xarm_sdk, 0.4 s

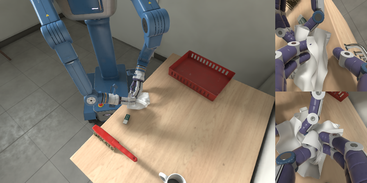R 496 177 54, -3 92 -40, 69 30 65, 0, tips 0 -6 146, 12 4 147, -12 5 147. L 439 186 34, 72 -38 -58, -69 -36 -63, 36, tips 0 28 146, 12 -23 146, -12 -26 147. Camera 997 153 799, -60 6 -80, 13 99 -2
right.set_servo_cartesian([495.8, 177.3, 53.7, 121.3, -40.3, 160.5])
right.set_gripper_position(0)
right.move_thumb(0.0, -6.3, 145.7)
right.move_index(11.5, 3.7, 147.0)
right.move_middle(-11.5, 5.3, 146.6)
left.set_servo_cartesian([438.9, 186.5, 34.4, -132.6, -31.5, -92.1])
left.set_gripper_position(241)
left.move_thumb(0.0, 28.3, 145.6)
left.move_index(11.5, -23.1, 145.9)
left.move_middle(-11.5, -25.9, 146.6)

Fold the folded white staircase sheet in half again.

right.set_servo_cartesian([495.1, 177.6, 52.7, 121.4, -40.3, 160.5])
right.set_gripper_position(3)
right.move_thumb(0.0, 10.2, 137.0)
right.move_index(11.5, -10.3, 140.6)
right.move_middle(-11.5, -7.1, 140.8)
left.set_servo_cartesian([419.3, 198.3, 40.7, -135.5, -31.9, -89.4])
left.set_gripper_position(272)
left.move_thumb(0.0, 29.8, 145.5)
left.move_index(11.5, -27.8, 146.7)
left.move_middle(-11.5, -28.4, 146.6)
